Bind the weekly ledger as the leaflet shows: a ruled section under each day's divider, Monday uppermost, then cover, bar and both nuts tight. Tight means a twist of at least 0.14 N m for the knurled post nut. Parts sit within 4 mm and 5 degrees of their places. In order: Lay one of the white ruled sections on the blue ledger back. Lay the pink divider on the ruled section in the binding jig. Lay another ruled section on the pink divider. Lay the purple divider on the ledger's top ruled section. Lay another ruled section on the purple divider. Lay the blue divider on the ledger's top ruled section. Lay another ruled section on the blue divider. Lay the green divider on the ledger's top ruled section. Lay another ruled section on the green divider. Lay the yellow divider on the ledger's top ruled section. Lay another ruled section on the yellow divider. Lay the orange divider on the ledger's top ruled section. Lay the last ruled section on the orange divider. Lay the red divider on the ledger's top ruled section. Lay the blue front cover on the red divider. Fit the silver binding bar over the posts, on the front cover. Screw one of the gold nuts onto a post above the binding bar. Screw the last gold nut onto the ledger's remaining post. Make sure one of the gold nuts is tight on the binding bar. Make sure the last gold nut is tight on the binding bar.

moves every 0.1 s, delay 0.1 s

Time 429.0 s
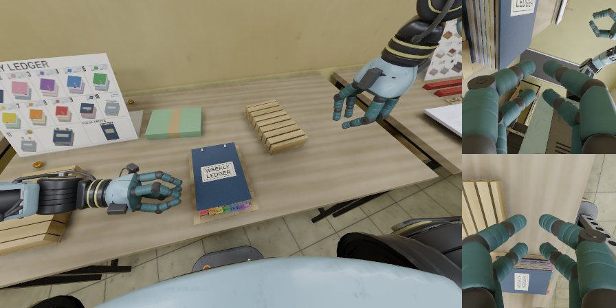C553 R576560323500600500533500406012t518479631i519508631m481508631r481479631e623531269 L469587289596524511521406526007t518512631i519488631m481488631r481512631e384518241

R500469499e500469500 L499469499e500470500
R500469499e500469500 L499469499e500470500
R500469498e500470500 L499470499e500470501
R500470498e500470500 L500470499e500471501
R500470499e500470500 L500471499e500471501
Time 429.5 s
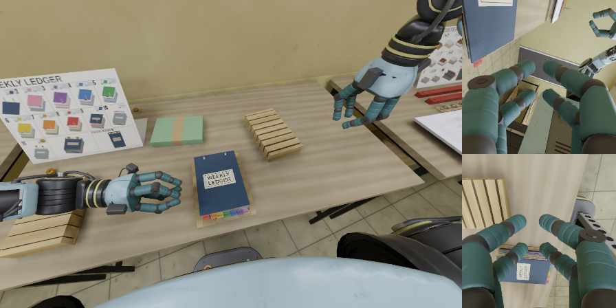C553 R576560323500600500533500406012t518479631i519508631m481508631r481479631e623532268 L469587289596524511520406526007t518512631i519488631m481488631r481512631e384518240

R500473499e500472500 L500473499e500473502
R500479499e501476500 L500479499e499478505
hold
hold
hold
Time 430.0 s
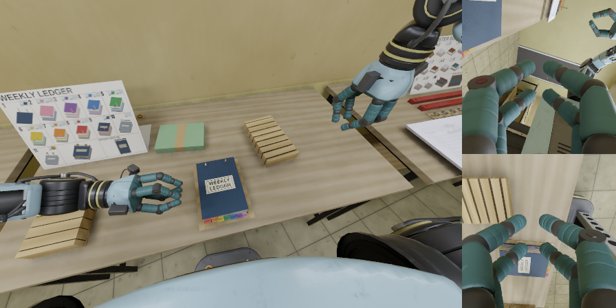C553 R576562323500600500533500406012t518479631i519508631m481508631r481479631e624533268 L469589289596524511520406526007t518512631i519488631m481488631r481512631e384519242

hold
L495497499499498501500t500506500i500494500m500494501r500505501
L489496500497496501500t500513500i500487500m500486501r500513501
L479495502493492503500r500512500
L471494504490488504500m500492500
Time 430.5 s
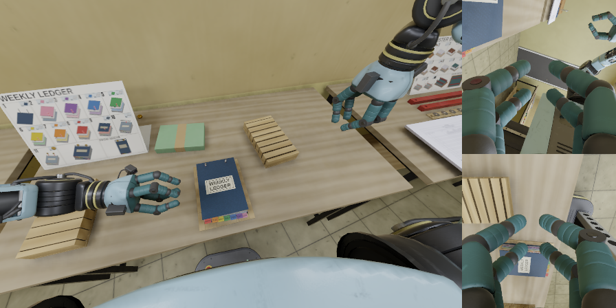C553 R576562323500600500533500406012t518479631i519508631m481508631r481479631e624533268 L466588289596525514520407529028t518522632i519479631m481478632r481521632e385517239

L463492505487485505500e518467479
L459490505486483506500e520466475
L456488504485482506500e521468470
R500499499 L455486503485482506500e520474465
L454484501485482506500e520477463
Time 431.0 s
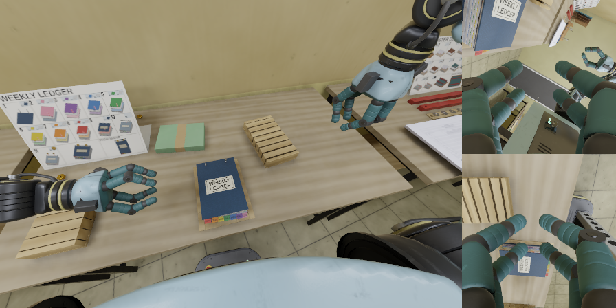C553 R576562323500600500533500406012t518479631i519508631m481508631r481479631e624532268 L450585291589537529518416551033t518525631i519475631m481475632r481525631e392505228

L453483500485482507500e521480463
L452482499485482507500e522482466
L452483499485482507500e522485469
L452484500485482506500e520488474
L452485501485482506500e518491478
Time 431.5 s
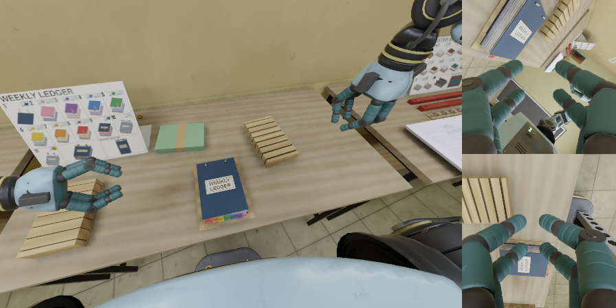C553 R576562323500600500533500406012t518479631i519508631m481508631r481479631e624532269 L431579292576551540510430570033t518525631i519475631m481475632r481525631e400498215

L452485501485482506500e515493482
L452485501485482507500e513494485
L453484501485482507500e510497486
L453484500485482507500e506500487
L452484500485482507500e504501490
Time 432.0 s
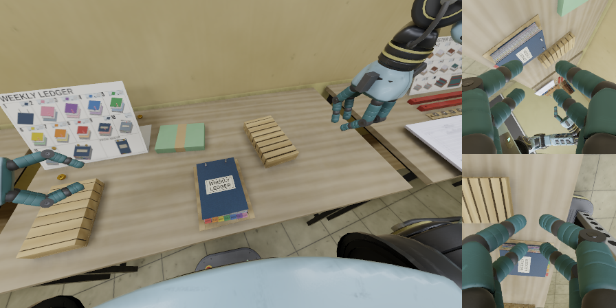C553 R576562323500600500533500406012t518479631i519508631m481508631r481479631e624532268 L412573292561566545497446584033t518525631i519475631m481475632r481525631e405496208

L451484501485481507500e502501495
L451484501485481507500e501500500
L452485500485482507500e500499503
L453486498485482507500e499498505
L454487496485482507500e498499506
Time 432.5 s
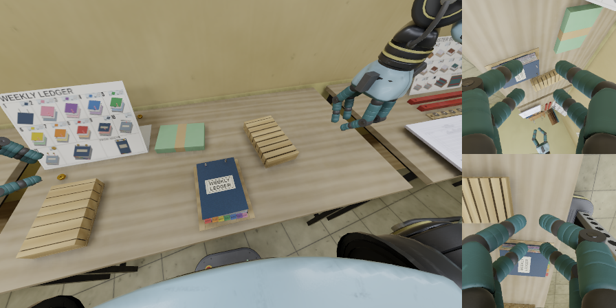C553 R576562323500600500533500406012t518479631i519508631m481508631r481479631e624532268 L393568293543580543479463590033t518525631i519475631m481475632r481525631e405496207

L454489495485482507500e495501508
L453492494485482507500e492503510
L452494494485481507500e490504512
L452494493485481507500e488505513
L453495493485481507500e487506514
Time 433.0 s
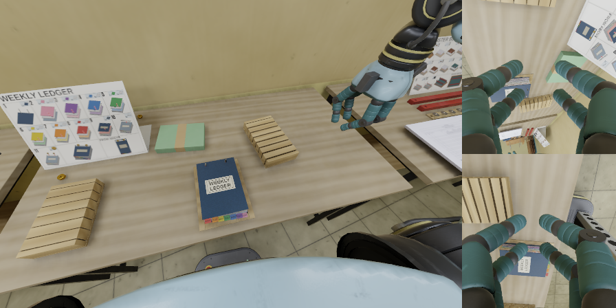C553 R576562323500600500533500406012t518479631i519508631m481508631r481479631e624532268 L374564290526590534459479589033t518525631i519475631m481475632r481525631e402497211

L454496492485482507500e485508515
L454496492484482507500e484510517
L454496492484482507500e483512519
L453496493485482507500e482513523
L452496494485482508500e482514526
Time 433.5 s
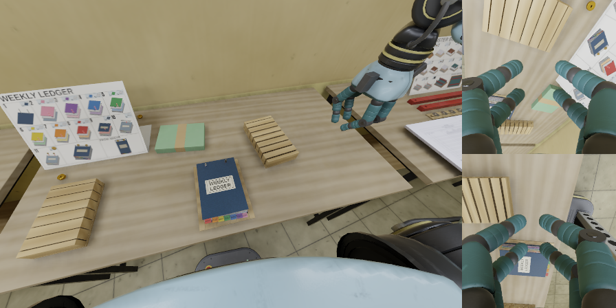C553 R576562323500600500533500406012t518479631i519508631m481508631r481479631e624532268 L355563287512598519440492579033t518525631i519475631m481475632r481525631e396501217

L453497494485482508500
L456497494486483507500
L465498495489486506500
L475498496492490504500
L486498498495494503500
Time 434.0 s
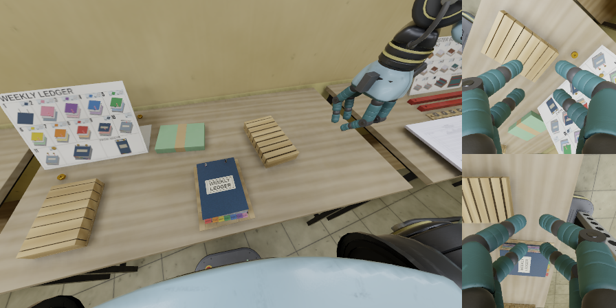C553 R576562323500600500533500406012t518479631i519508631m481508631r481479631e624532268 L339562285502600503424500566033t518525631i519475631m481475632r481525631e392505229

hold
L498499499
hold
hold
hold
B500502498
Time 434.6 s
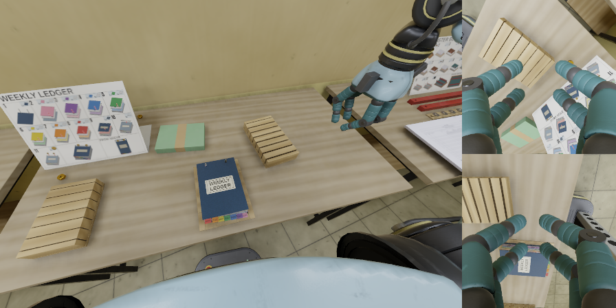C553 R576562323500600500533500406012t518479631i519508631m481508631r481479631e624532268 L337561285500600501423500564033t518525631i519475631m481475632r481525631e392505231

B500508491
B500517480
B500526468
B500535458
B500543448
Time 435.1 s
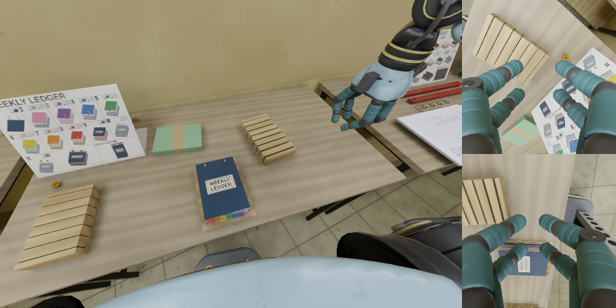C553 R576562323500600500533500406012t518479631i519508631m481508631r481479631e623532268 L337561285500600501423500564033t518525631i519475631m481475632r481525631e391505231

B501550440
B501556433
B502561427
B502564423
B503566420
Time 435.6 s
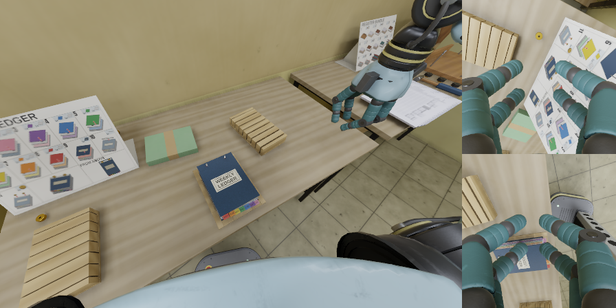C553 R576562323500600500533500406012t518479631i519508631m481508631r481479631e623532269 L337561285500600501423500564033t518525631i519475631m481475632r481525631e391505232

B502567419
B502567419
B502565421
B503562425
B502558431
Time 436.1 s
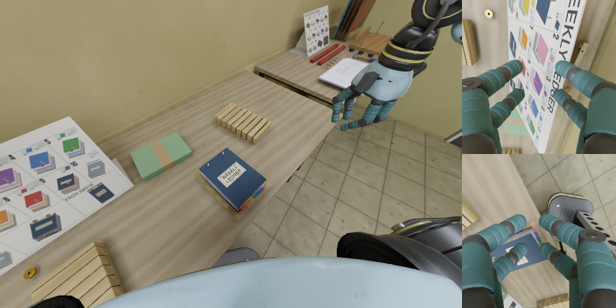C553 R576562323500600501533500406012t518479631i519508631m481508631r481479631e624532269 L337562285500600501423500564033t518525631i519475631m481475632r481525631e392505232

B501552438
B501545445
B500538454
B500530464
B500521475
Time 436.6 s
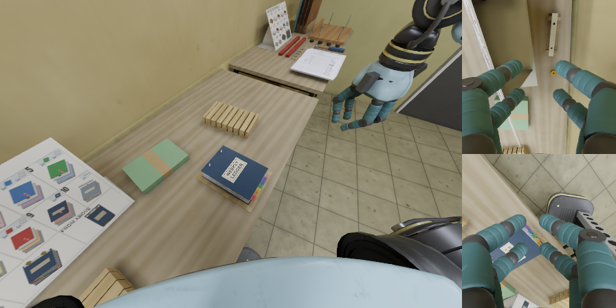C553 R576562323500600500533500406012t518479631i519508631m481508631r481479631e625533268 L338562285500600500423500564033t518525631i519475631m481475632r481525631e393505231

B500511487
hold
hold
hold
hold
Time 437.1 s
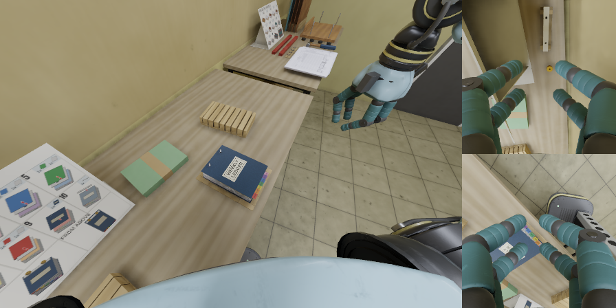C553 R576562323500600500533500406012t518479631i519508631m481508631r481479631e624533268 L337561285500600500423500564033t518525631i519475631m481475632r481525631e391505231

hold
L497507499
L496514500
L492527500
L489539501500499500500
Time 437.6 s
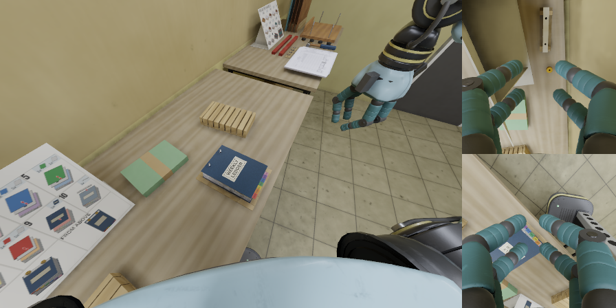C553 R576562323500600500533500406012t518479631i519508631m481508631r481479631e624532268 L336565285500600500423500564033t518525631i519475631m481475632r481525631e391506232

L487549502
L487554502
L490554501
L494553500
L498551500
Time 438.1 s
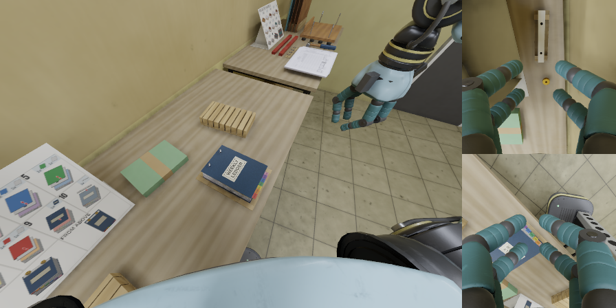C553 R576562323500600500533500406012t518479631i519508631m481508631r481479631e624532268 L332586286501600500422501563033t518525631i519475631m481475632r481525631e386515235

L500551500
L500551500
L500552501
L500551501
L501547501
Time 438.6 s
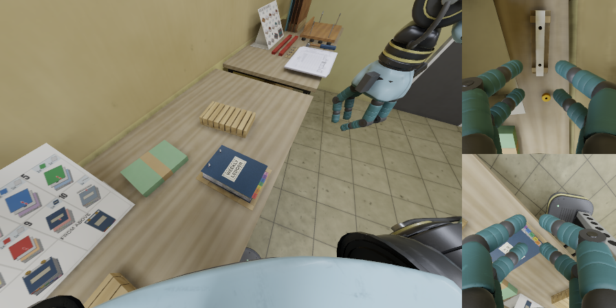C553 R576562323500600500533500406012t518479631i519508631m481508631r481479631e624532268 L331606287501600500422501563033t518525631i519475631m481475632r481525631e382523237

L501537500
L501526499
L500514499
hold
hold
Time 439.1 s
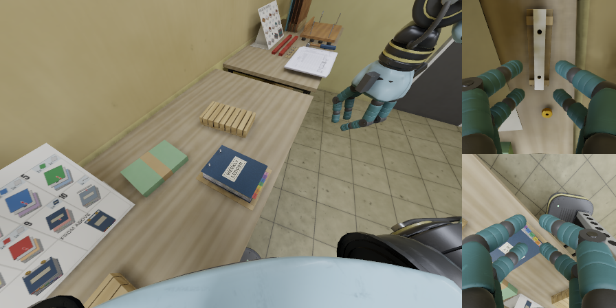C553 R576562323500600500533500406012t518479631i519508631m481508631r481479631e624533268 L331617287501600500422500563033t518525631i519475631m481475632r481525631e380528239

L501500499
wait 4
L502498499
hold
hold
L501499500
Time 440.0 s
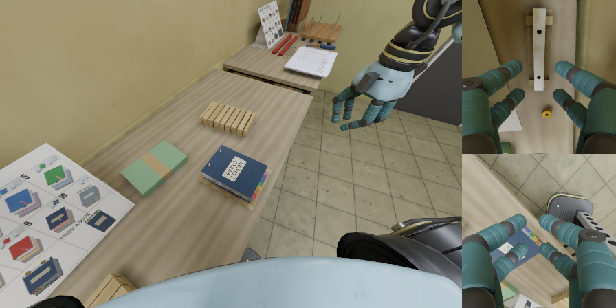C553 R576562323500600500533500406012t518479631i519508631m481508631r481479631e624532268 L331617287500600500422500563033t518525631i519475631m481475632r481525631e380528239

hold
hold
L501499499
L501501498
L500505497
L499513496
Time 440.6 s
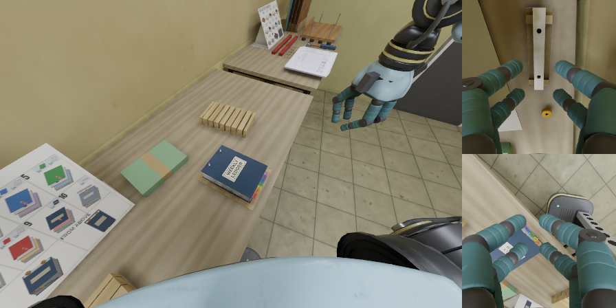C553 R576562323500600500533500406012t518479631i519508631m481508631r481479631e624532268 L331617287500600500422500563033t518525631i519475631m481475632r481525631e380528239

L498522496
L498527496
L498529496
L499526497
L500523498
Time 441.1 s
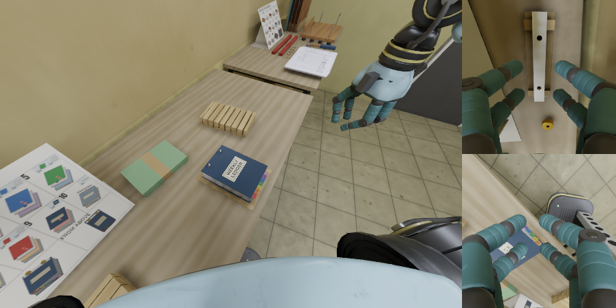C553 R576562323500600500533500406012t518479631i519508631m481508631r481479631e624532268 L330626286501600500422501563033t518525631i519475631m481475632r481525631e379534241

L500520499
L500518499
L500516499
L500513499
L500508500
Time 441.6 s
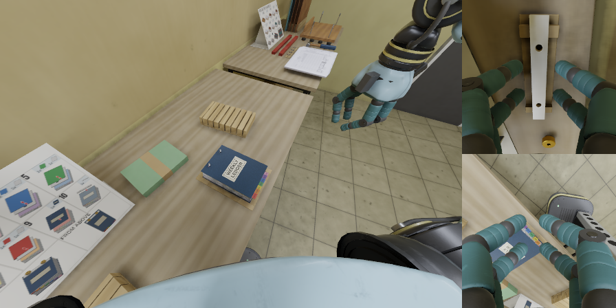C553 R576562323500600500533500406012t518479631i519508631m481508631r481479631e624532268 L330635286501600500422500563033t518525631i519475631m481475632r481525631e379539244

hold
hold
L501499499
hold
hold
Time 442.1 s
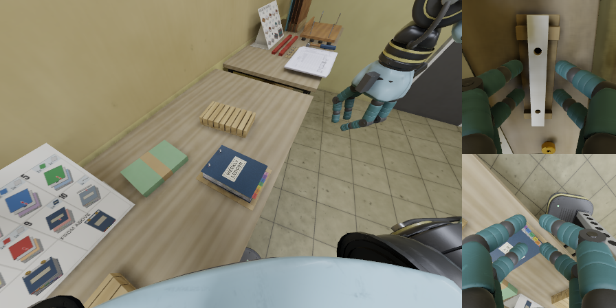C553 R576562323500600500533500406012t518479631i519508631m481508631r481479631e624532268 L330636286500600500422500563033t518525631i519475631m481475632r481525631e379540244

L502498499
L503498500
hold
hold
hold
hold
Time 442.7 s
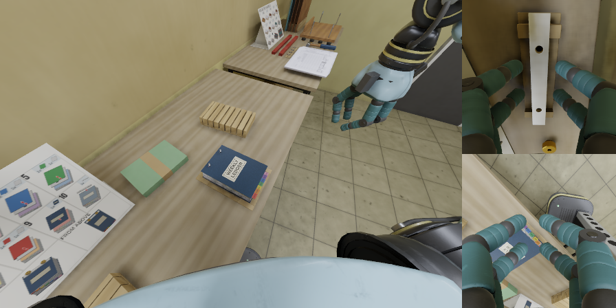C553 R576562323500600500533500406012t518479631i519508631m481508631r481479631e624532268 L330636286500600500422500563033t518525631i519475631m481475632r481525631e379539244

Lt500494500i500505500m500506500r500495500
hold
Lt500494500i500505500m500506500r500495500
Lt500494500i500505500m500506500r500495500
Lt500494500i500505500m500506500r500495500
Lt500494500i500505500m500506500r500495500
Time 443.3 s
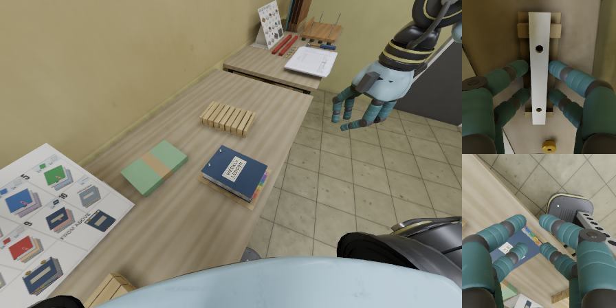C553 R576562323500600500533500406012t518479631i519508631m481508631r481479631e624532268 L331636286500600500422500563017t518515632i519482631m481484632r481518631e379539244

Lt500498500i500505500m500506500r500495500
Lt500496498i500505498m500506498r500496499
Lt500489495i500515494m500515493r500487494
Lt500483492i500523489m500524488r500477489
Lt500482491i500526487m500526486r500475487
Lt500483492
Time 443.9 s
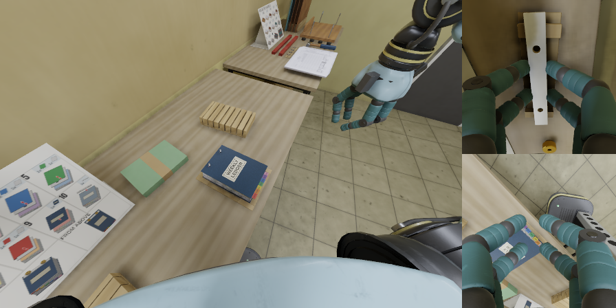C553 R576562323500600500533500406012t518479631i519508631m481508631r481479631e624532268 L331636286500600500422500563012t518513631i519484631m481487631r481515631e379539244

Lr500476488
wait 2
L500496499
L500493499
L500489499
L501486499
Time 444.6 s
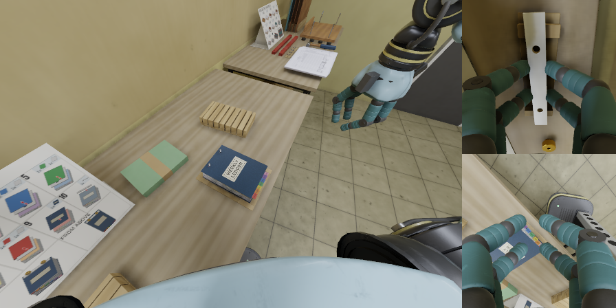C553 R576562323500600500533500406012t518479631i519508631m481508631r481479631e624532268 L330635286500600500422500563012t518512630i519484631m481487631r481515630e379538243

L501484498
L501483498
L501485498
L501488499
hold
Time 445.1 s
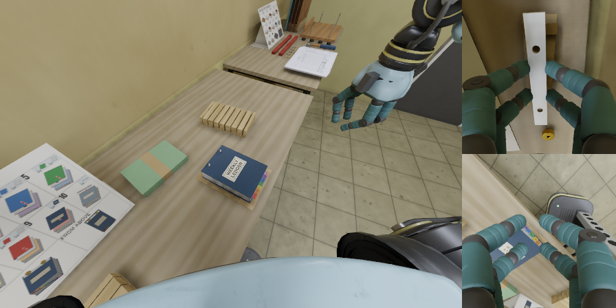C553 R576562323500600500533500406012t518479631i519508631m481508631r481479631e624532268 L330629286500600501422500563012t518512630i519484631m481487631r481515630e379535241

L501496499
hold
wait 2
L501492499
L502483499
L502468500
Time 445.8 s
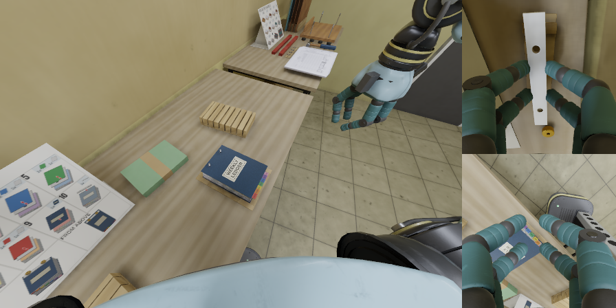C553 R576562323500600500533500406012t518479631i519508631m481508631r481479631e624532268 L330627286500600500422500563012t518512630i519484631m481487631r481515630e379534240

L503454499
L503443500
L503437500
L503435500t500484493i500526486m500526485
L503433499e513470495
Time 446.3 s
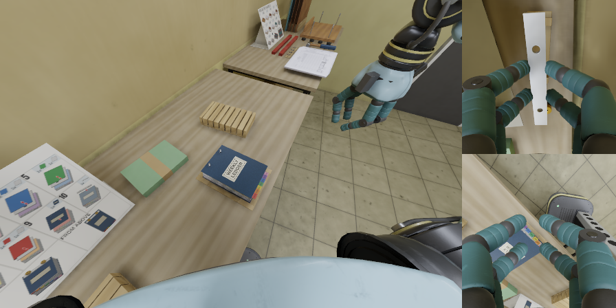C553 R576562323500600500533500406012t518479631i519508631m481508631r481479631e624532268 L331609286500600501422499563012t518512630i519484631m481487631r481515630e381523236

L504433498
L506433497
L509434497
L511435497
L512437496
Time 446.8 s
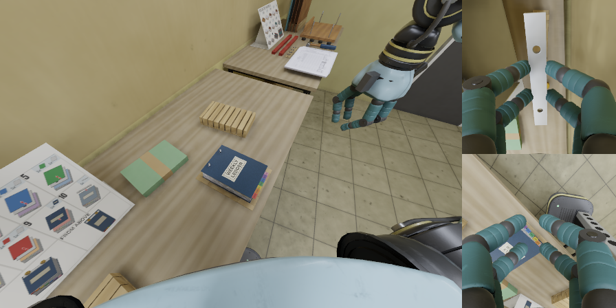C553 R576561323500600500533500406012t518479631i519508631m481508631r481479631e624532268 L333583286500600501422499563012t518513631i519485631m481487631r481515630e387512233

L512441496
L510452496
L508465497
L505479498
hold
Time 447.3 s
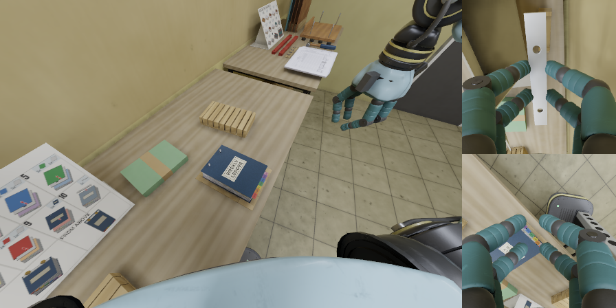C553 R576561323500600500533500406012t518479631i519508631m481508631r481479631e624532268 L336563285500600501422500563012t518513631i519485631m481487631r481515630e391506231

hold
hold
hold
B501497499
B504489496
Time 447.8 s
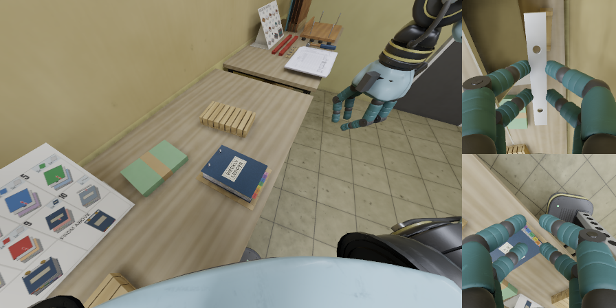C553 R576561323501600500533500406012t518479631i519508631m481508631r481479631e624532269 L337561285500600500422500563012t518513631i519485631m481487631r481515630e392506231

B508477491
B511464486
B515453481
B517445478
B519440476
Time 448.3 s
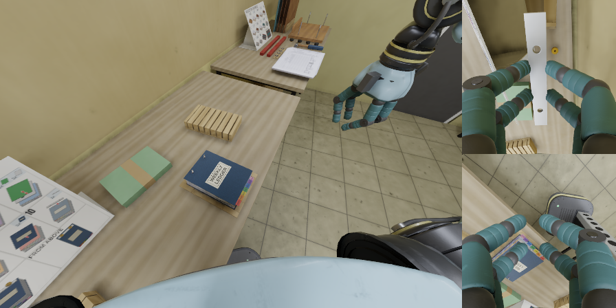C553 R577562323500600500533500406012t518479631i519508631m481508631r481479631e625533268 L337561285500600500422500563012t518513631i519485631m481487631r481515630e392505231

B520437476
B520436475
B519438476
B518444478
B516452481
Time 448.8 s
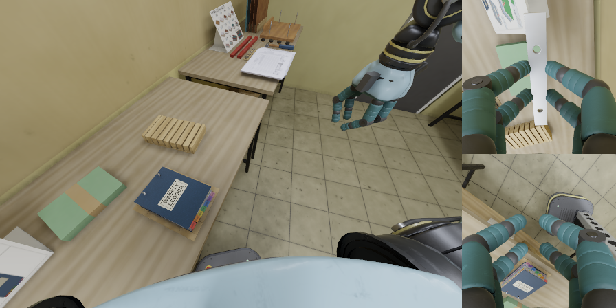C553 R576562323500600500533500406012t518479631i519508631m481508631r481479631e623532268 L337561285500600500422500563012t518513631i519485631m481487631r481515630e391506231

B512461485
B509472489
B505486494
hold
hold
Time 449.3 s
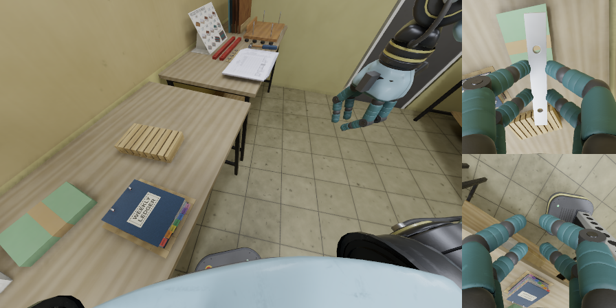C553 R575562323500600500533500406012t518479631i519508631m481508631r481479631e622532268 L336561284500600500422500563012t518513631i519485631m481487631r481515630e390506230

hold
hold
hold
hold
hold
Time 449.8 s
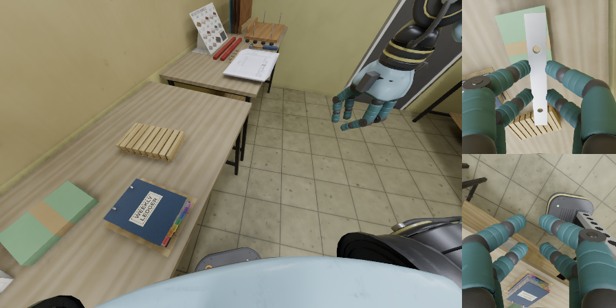C553 R576562323500600500533500406012t518479631i519508631m481508631r481479631e624532268 L337561285500600500422500563012t518513631i519485631m481487631r481515630e391506231

Lt500485494
hold
hold
hold
L502499499
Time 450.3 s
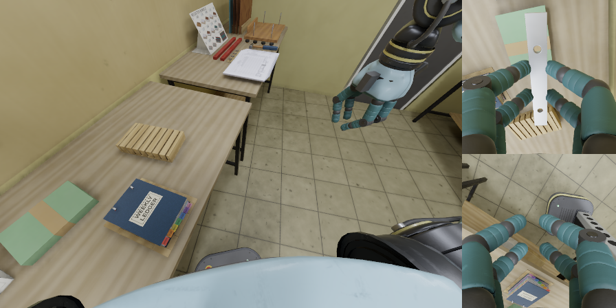C553 R576561323500600500533500406012t518479631i519508631m481508631r481479631e624532268 L337561285500600500422500563012t518513631i519485631m481487631r481515630e391506231

L507502500500499500500
L514507502
L528515504500497500500e502497485
L541523506500496500500
L552529509500494500500e501499477
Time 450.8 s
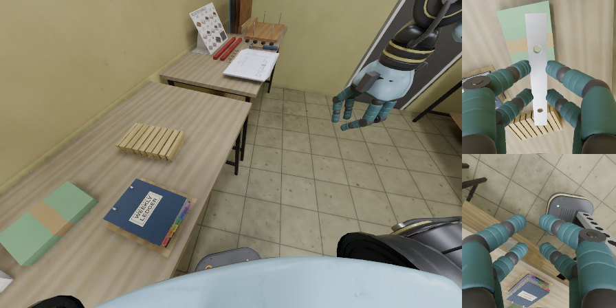C553 R576561323500600500533500406012t518479631i519508631m481508631r481479631e624532268 L344565286500600500421500561012t518513631i519485630m481487631r481515630e392504228

L558532511500494500500
L560534513500494499500e499502486
L560535513500494499500e498503492
L560534512501494499500
L560533511501493499500e498502501
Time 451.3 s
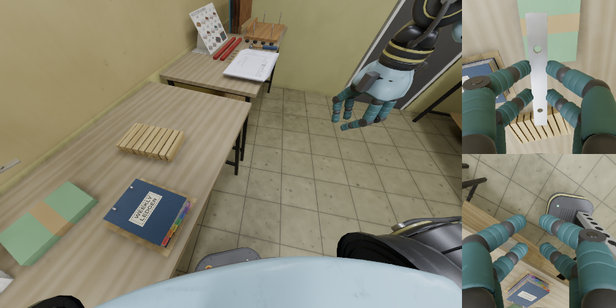C553 R576562323500600500533500406012t518479631i519508631m481508631r481479631e624532268 L366579291500600500416500554012t518513631i519485630m481487631r481515630e393504223

L560533511501493499500e496504506
L560535511500494499500
L559536511500494499500
L558537511500494499500e495506523
L556540509501494499500
